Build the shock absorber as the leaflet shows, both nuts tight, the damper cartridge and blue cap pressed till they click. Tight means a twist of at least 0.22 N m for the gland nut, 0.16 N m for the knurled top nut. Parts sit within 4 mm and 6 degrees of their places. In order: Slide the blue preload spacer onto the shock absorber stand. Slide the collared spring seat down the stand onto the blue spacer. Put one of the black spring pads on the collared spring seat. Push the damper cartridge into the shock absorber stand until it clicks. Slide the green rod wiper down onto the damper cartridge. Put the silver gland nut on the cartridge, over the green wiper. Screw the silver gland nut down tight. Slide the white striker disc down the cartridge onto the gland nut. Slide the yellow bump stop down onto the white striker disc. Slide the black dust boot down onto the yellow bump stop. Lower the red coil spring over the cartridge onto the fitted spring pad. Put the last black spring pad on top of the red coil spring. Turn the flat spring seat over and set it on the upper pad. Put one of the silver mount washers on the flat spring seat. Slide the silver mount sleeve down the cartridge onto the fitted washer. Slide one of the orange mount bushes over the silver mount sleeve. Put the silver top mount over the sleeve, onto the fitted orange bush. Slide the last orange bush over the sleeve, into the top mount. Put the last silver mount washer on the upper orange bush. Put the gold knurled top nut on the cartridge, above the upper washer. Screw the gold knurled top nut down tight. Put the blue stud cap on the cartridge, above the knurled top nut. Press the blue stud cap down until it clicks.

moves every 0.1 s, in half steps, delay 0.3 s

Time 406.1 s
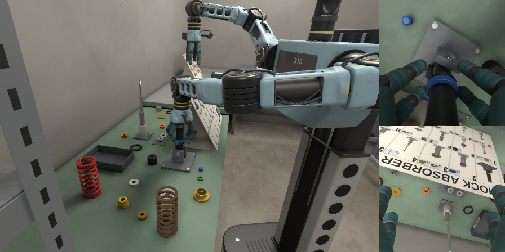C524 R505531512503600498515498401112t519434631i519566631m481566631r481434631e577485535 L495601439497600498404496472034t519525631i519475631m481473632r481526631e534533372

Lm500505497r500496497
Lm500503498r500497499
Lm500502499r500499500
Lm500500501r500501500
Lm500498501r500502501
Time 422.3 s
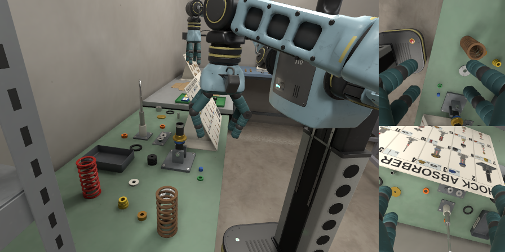C524 R505531512503600498515498401112t519434631i519566631m481566631r481434631e577485535 L518547351495600500400495498055t519536631i519464631m481464631r481536631e572512298

L503498495
hold
hold
R502498500 L502498500
R502488500e498490500 L502490500e498488500
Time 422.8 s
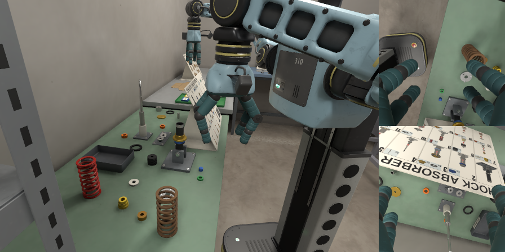C524 R505531512503600498515498401112t519434631i519566631m481566631r481434631e577485535 L520546344496600500400496498055t519536631i519464631m481464631r481536631e577513296

R502472500e498472500 L502472500e498472500
R502454500e498454500 L502454500e498452500
R504440499e500442498 L504438499e498442500
R504432499e499438496 L504432499e498438502
R502436500e499440496 L502436500e496442503
R502448500e498446500 L502450500e498446500
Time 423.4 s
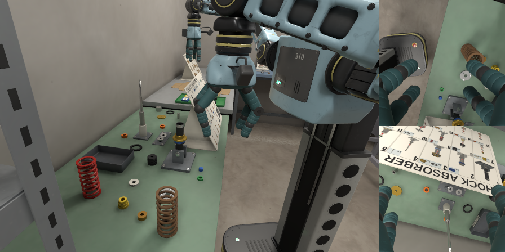C524 R505527512503600498515498401112t519434631i519566631m481566631r481434631e577482535 L520542344496600499400496498055t519536631i519464631m481464631r481536631e576510296

Re498462502 L502470500e500462500
hold
hold
L502496500
hold
